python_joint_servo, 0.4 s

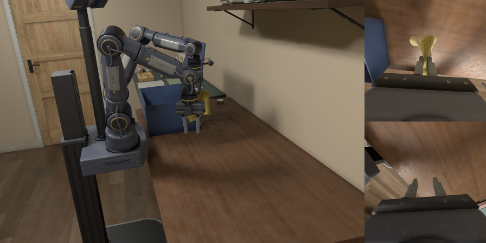R joints 4 3 -11 114 -22 60 -64, 346 -341 232, 0 -1 -100, 87 -50 0, 40. L joints -35 37 2 79 -17 77 44, 455 -20 295, 0 0 -100, 5 -100 0, 9. Torso joints 545. Base. Camera 71 -1553 711, 18 93 -33, 97 -22 -8
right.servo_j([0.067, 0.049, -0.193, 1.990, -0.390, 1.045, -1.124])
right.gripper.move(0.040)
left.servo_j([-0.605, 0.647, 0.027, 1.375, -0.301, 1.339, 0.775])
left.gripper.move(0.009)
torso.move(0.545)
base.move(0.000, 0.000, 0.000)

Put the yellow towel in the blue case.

right.servo_j([0.067, 0.049, -0.193, 1.991, -0.391, 1.044, -1.123])
left.servo_j([-0.570, 0.519, 0.026, 1.377, -0.303, 1.458, 0.677])
left.gripper.move(0.005)
